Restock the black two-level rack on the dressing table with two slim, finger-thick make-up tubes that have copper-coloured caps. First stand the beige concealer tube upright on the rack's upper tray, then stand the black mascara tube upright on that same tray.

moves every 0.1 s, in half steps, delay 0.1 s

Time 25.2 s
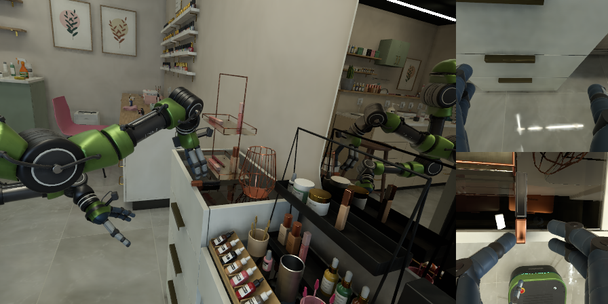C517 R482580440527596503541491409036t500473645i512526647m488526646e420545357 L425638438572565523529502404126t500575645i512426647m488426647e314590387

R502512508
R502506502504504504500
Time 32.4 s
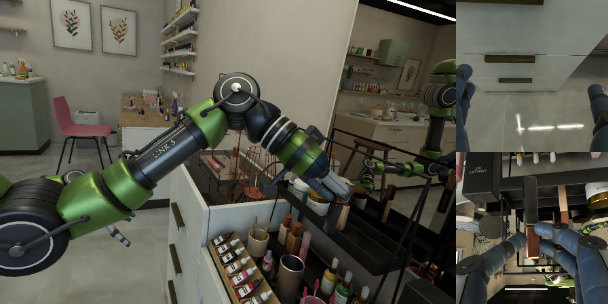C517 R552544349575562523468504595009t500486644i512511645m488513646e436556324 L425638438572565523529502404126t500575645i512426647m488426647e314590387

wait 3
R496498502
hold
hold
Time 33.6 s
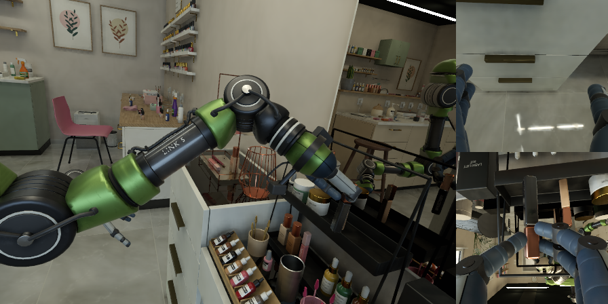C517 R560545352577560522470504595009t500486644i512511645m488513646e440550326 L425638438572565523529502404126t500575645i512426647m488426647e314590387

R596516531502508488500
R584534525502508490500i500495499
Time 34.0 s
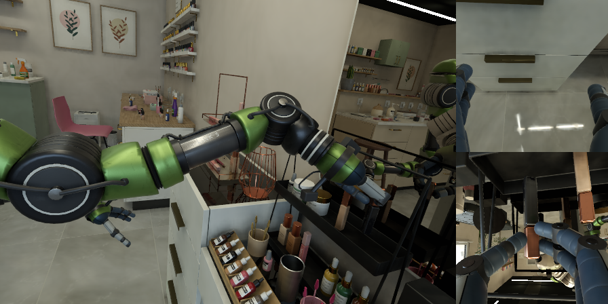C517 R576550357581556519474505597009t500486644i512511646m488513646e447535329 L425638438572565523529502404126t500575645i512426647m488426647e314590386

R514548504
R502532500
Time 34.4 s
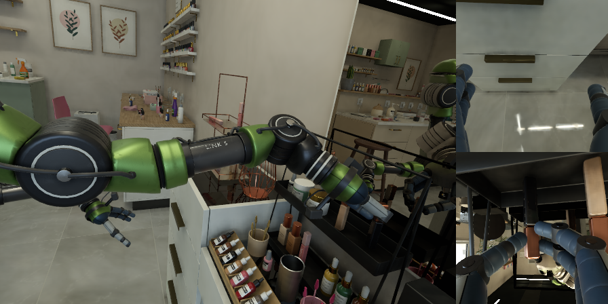C517 R578557358582555518475505597009t500486644i512511646m488513646e448532330 L425638438572565523529502404126t500575645i512426647m488426647e314590386

hold
hold
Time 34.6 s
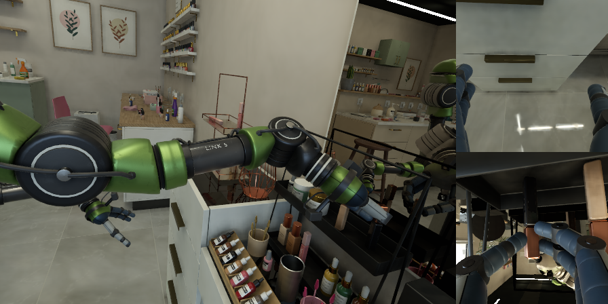C517 R578558358582555518475505597008t500486644i512511646m488513646e448532330 L425638438572565523529502404126t500575645i512426647m488426647e314590386

Rt500507498i500497499m500490496
Rt500502500i500499500m500497499
Rt500499500i500501500m500501500
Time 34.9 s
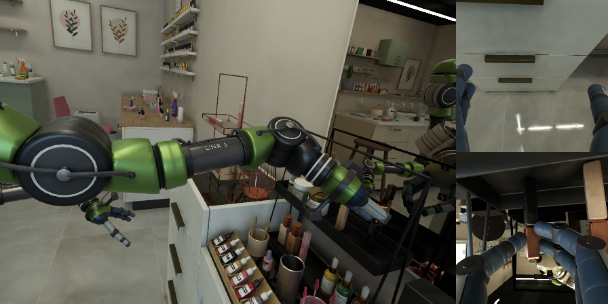C517 R578558358582555518475505597009t500486645i512511646m488513646e448532330 L425638438572565523529502404126t500575645i512426647m488426647e314590386

Rt500498500i500503500m500502500
Rt500497499i500504500m500503500
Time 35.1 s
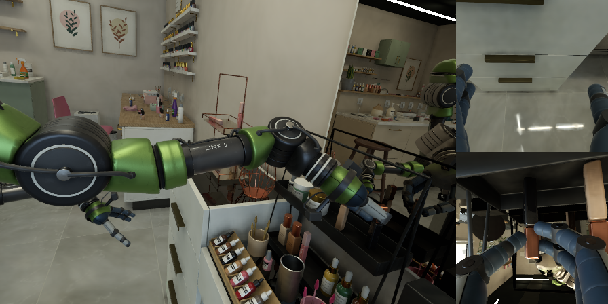C517 R578558358582555518475505597011t500485645i512511646m488514647e448532330 L425638438572565523529502404126t500575645i512426647m488426647e314590386

Rt500496500i500505500m500504500
Rt500494500i500508500m500506500
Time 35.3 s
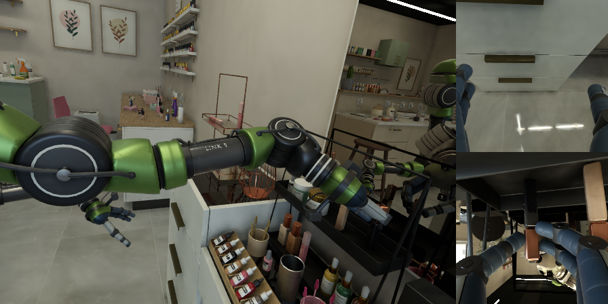C517 R578558358582555518475505597014t500483644i512514646m488515646e448532330 L425638438572565523529502404126t500575645i512426647m488426647e314590386

Rt500496501
Rt500497501i500505501
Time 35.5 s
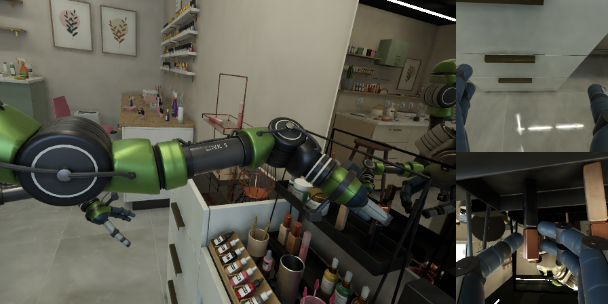C517 R578558358582555518475505597021t500480645i512518646m488519646e448532330 L425638438572565523529502404126t500575645i512426647m488426647e314590386

Rm500502500
R496498498t500495500i500505500m500505500
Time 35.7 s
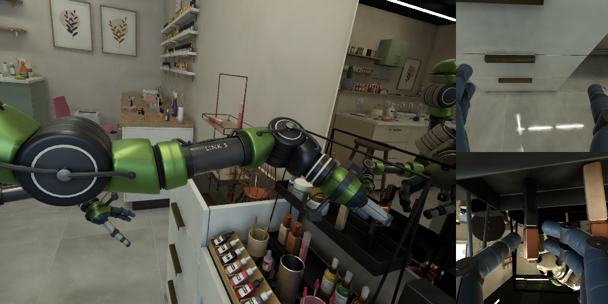C517 R578558358582555518475505597026t500478646i512521647m488521647e448532330 L425638438572565523529502404126t500575645i512426647m488426647e314590386

R488496496t500495500i500505500m500505500
R476494492
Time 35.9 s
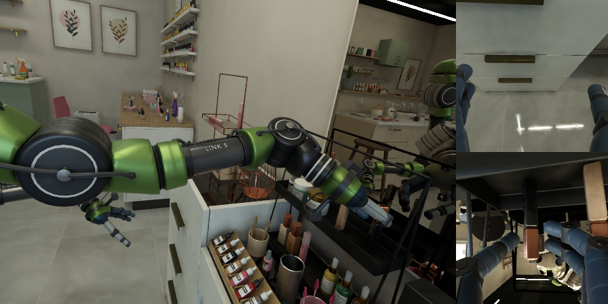C517 R577558358582555518475505597032t500475645i512524646m488524647e448533330 L425638438572565523529502404126t500575645i512426647m488426647e314590386

R454488488
R434484485
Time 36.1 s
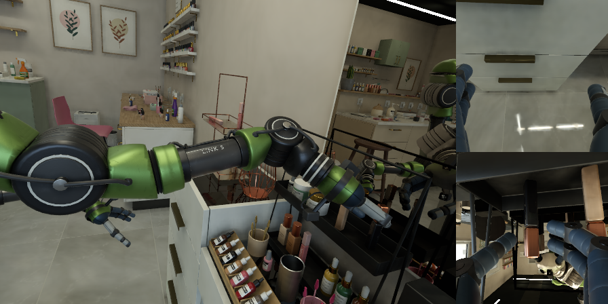C517 R574557357582555518475505597035t500473645i512525647m488525647e446539329 L425638438572565523529502404126t500575645i512426647m488426647e314590386

R416480481
R404480477
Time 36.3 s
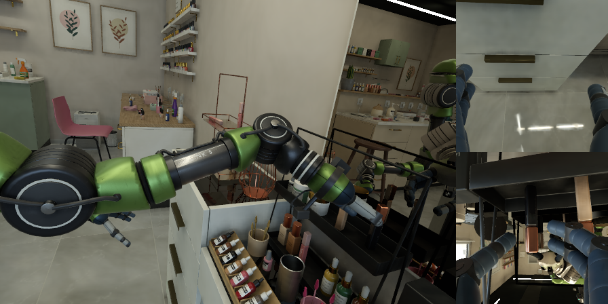C517 R568556355582555518475505597035t500473645i512526647m488526647e441547328 L425638438572565523529502404126t500575645i512426647m488426647e314590386

R402480477
R408482477
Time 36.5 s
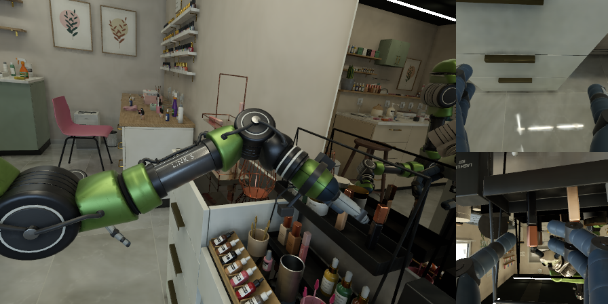C517 R559554353582555519475505597035t500473645i512526647m488526647e436555326 L425638438572565523529502404126t500575645i512426647m488426647e314590386

R426484483
R448488488
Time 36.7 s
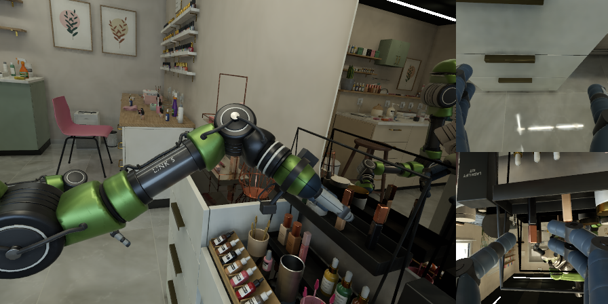C517 R551552351582555519475505597035t500473645i512526647m488526647e431560325 L425638438572565523529502404126t500575645i512426647m488426647e314590387

R472494494
R488496496
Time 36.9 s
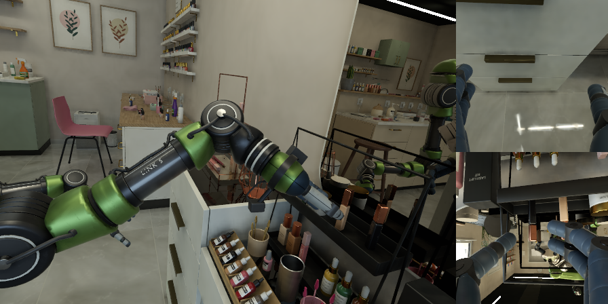C517 R549552351582555519475505597035t500473645i512526647m488526647e430562325 L425638438572565523529502404126t500575645i512426647m488426647e314590387

R496498498
hold
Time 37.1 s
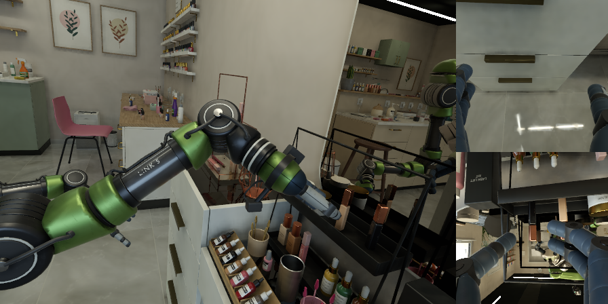C517 R548552351582555518475505597035t500473645i512526647m488526647e429562325 L425638438572565523529502404126t500575645i512426647m488426647e314590387

hold
hold
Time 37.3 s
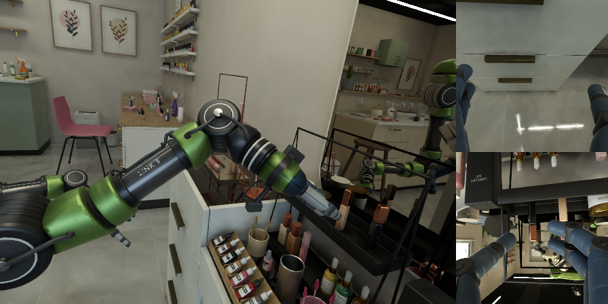C517 R548552351582555518475505597035t500473645i512526647m488526647e430562325 L425638438572565523529502404126t500575645i512426647m488426647e314590387

hold
hold
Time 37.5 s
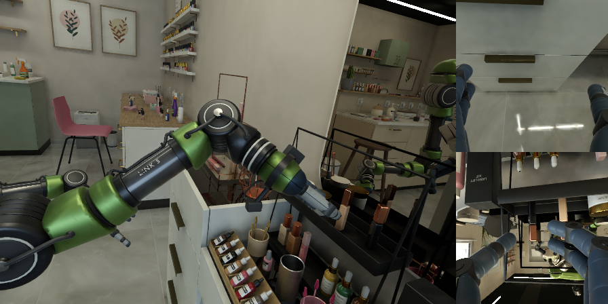C517 R548552351582555518475505597035t500473645i512526647m488526647e430562325 L425638438572565523529502404126t500575645i512426647m488426647e314590387

hold
hold
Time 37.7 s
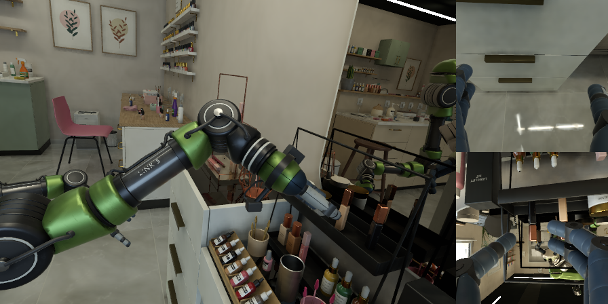C517 R549552351582555518475505597035t500473645i512526647m488526647e430562325 L425638438572565523529502404126t500575645i512426647m488426647e314590387

done
